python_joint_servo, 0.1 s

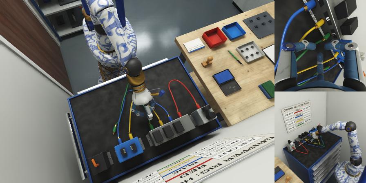R joints 13 17 18 105 -23 18 81, 650 14 75, 66 -1 -75, 38 -86 34, 26, tips 0 -21 132, 18 10 132, -19 10 132. Torso joints 489. Base. Camera 767 -82 786, -33 13 -94, 40 92 -1
arm.servo_j([0.222, 0.296, 0.309, 1.837, -0.402, 0.323, 1.421])
arm.gripper.move(0.026)
arm.move_thumb(0.000, -0.021, 0.132)
arm.move_index(0.018, 0.010, 0.132)
arm.move_middle(-0.019, 0.010, 0.132)
torso.move(0.489)
base.move(0.000, 0.000, 0.000)

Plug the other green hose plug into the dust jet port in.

arm.servo_j([0.218, 0.281, 0.291, 1.835, -0.400, 0.349, 1.441])
arm.gripper.move(0.027)
arm.move_index(0.018, 0.010, 0.133)
